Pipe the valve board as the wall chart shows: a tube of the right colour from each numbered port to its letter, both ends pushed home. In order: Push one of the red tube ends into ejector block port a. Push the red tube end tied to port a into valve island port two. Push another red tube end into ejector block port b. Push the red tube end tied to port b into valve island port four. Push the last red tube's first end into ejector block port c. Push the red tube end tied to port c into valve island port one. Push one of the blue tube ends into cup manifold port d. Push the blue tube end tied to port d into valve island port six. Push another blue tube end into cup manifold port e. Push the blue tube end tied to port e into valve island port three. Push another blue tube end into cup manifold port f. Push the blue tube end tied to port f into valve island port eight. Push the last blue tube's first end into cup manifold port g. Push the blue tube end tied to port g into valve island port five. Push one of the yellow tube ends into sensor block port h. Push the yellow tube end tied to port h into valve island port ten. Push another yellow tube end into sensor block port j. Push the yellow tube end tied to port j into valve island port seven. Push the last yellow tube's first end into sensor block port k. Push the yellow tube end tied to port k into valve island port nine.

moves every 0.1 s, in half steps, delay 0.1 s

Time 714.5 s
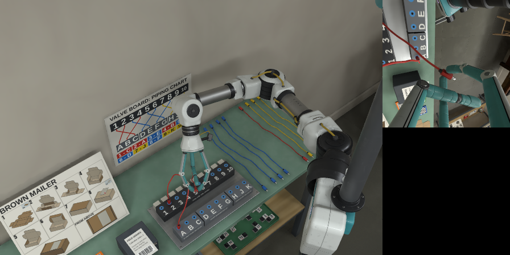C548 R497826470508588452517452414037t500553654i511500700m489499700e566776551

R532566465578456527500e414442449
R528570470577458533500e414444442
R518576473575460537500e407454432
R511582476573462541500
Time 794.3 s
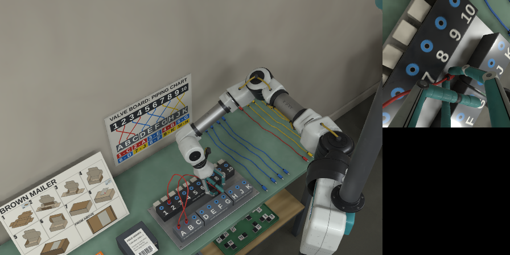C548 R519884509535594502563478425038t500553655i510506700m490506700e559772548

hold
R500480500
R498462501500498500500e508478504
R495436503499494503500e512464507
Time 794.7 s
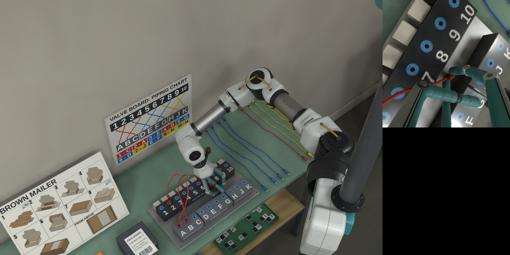C548 R518882510535594502563478425038t500553655i511506700m490506700e560771548

R494424502499488506500
R489422502496474515500
R488428503493458522500
R486440504490448528500
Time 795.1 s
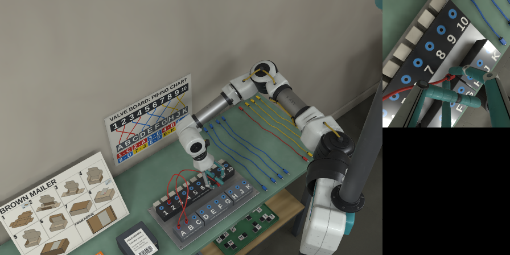C548 R517871511530595504571481432038t500553655i511506700m490506700e562765549

R487448502490444528500
R484456501488446529500
R482462498490446528500
R479470497489446531500
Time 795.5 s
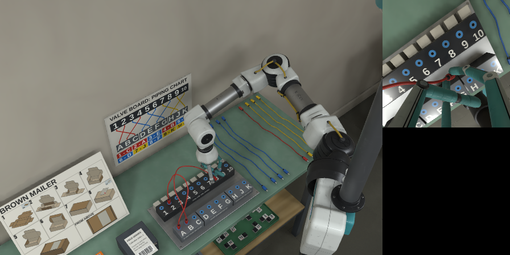C548 R512863511510599504592493463038t500553655i511506700m490506700e575761554

R476474497489444531500
R472480494489444531500e562504517
R470484494489444531500e558508515
R468490492489446531500e557512513
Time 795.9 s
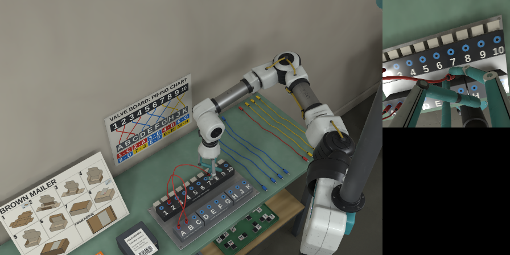C548 R506859511491600498599509495038t500553655i510506700m490506700e584761557

R466496492489446531500e551518512
R462500489489446531500
R459502489489446531500
R458506487489446531500
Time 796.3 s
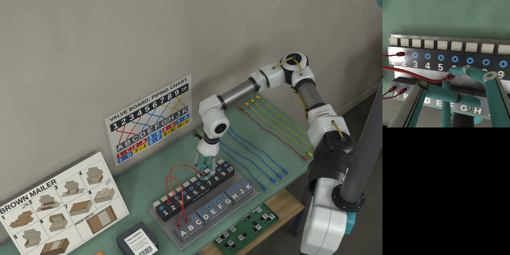C548 R499859508476596487593526525038t500553655i510506700m490506700e591764559

R458510487490450528500
R457518485490454525500
R456524481493462522500
R461532478494474516500
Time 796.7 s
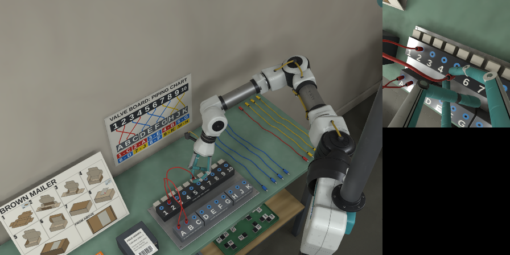C548 R492861506469592475580540545038t500553655i510506700m490506700e592768559

R467536476
R475532481
R482524483
R489514488501500502500
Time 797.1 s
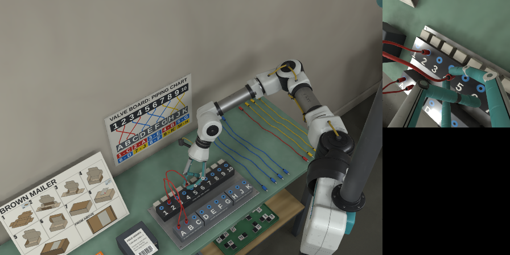C548 R486867503466589470574545551038t500553655i510506700m490506700e587772558

hold
hold
hold
R499500496502500503500
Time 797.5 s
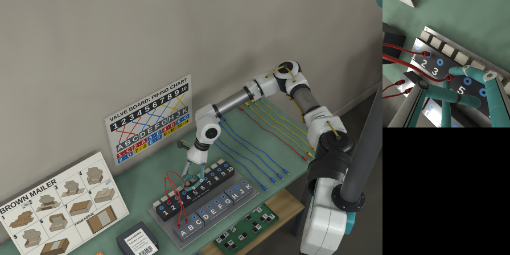C548 R485868502466589470573545551038t500553655i510506700m490506700e585772558

R497502492502500506500
R495504489503500508500
R495506489503500508500
R494506492
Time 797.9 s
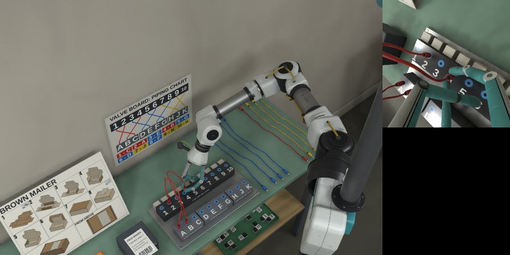C548 R484869501463588471572547551038t500553655i510507700m490506700e586773558

R499508496e497498499
R501508497e497498499
R502508499
R501506497
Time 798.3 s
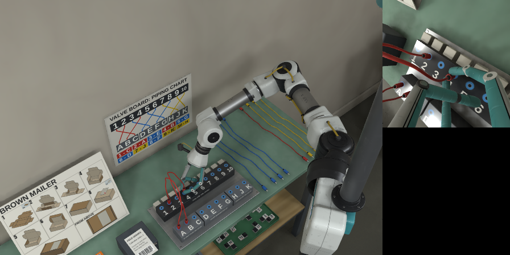C548 R483871501462588472571548552038t500553655i510507700m490506700e585772557

R502506496
hold
hold
hold
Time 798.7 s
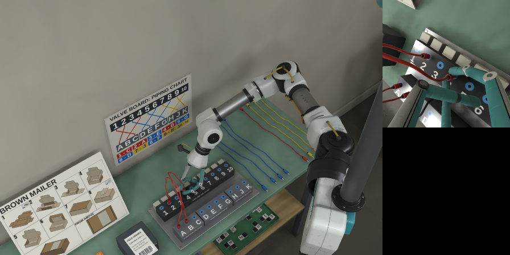C548 R483872501462588472571548552038t500553655i510506700m490506700e584773557

R503502498499500503500
R504504499499500506500
hold
hold
hold
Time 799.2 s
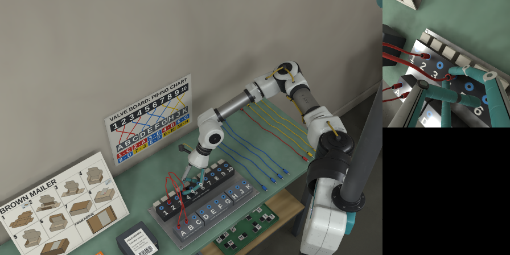C548 R483872501459587471570550551037t500553655i510506700m491505700e586773558

hold
R499502496
R501504494
hold
